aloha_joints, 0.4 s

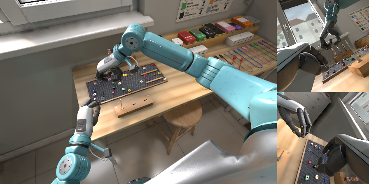R joints 61 34 -48 99 65 -72 -13, 549 -117 99, 3 -2 -100, 50 87 0, 8, tips 17 31 107, 17 64 108, 6 43 74. L joints 12 16 -46 109 -59 -21 80, 485 -27 59, 64 -49 -59, -60 15 -78, 2, tips 15 -38 124, 21 -55 125, 4 -56 125. Torso joints 228. Base. Camera 166 -36 523, 52 -29 -80, -49 -87 0
[0.208, 0.275, -0.802, 1.902, -1.024, -0.371, 1.401, 0.02, 0.015, -0.038, 0.124, 0.021, -0.055, 0.125, 0.004, -0.056, 0.125, 1.068, 0.592, -0.842, 1.725, 1.131, -1.262, -0.235, 0.09, 0.017, 0.031, 0.107, 0.017, 0.064, 0.108, 0.006, 0.043, 0.074, 0.228, 0.000, 0.000, 0.000]

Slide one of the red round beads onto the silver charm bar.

[0.208, 0.275, -0.801, 1.902, -1.024, -0.370, 1.402, 0.02, 0.015, -0.038, 0.124, 0.021, -0.056, 0.125, 0.004, -0.056, 0.125, 1.071, 0.574, -0.833, 1.658, 1.175, -1.255, -0.275, 0.08, 0.017, 0.031, 0.107, 0.017, 0.064, 0.108, 0.006, 0.043, 0.074, 0.228, 0.000, 0.000, 0.000]
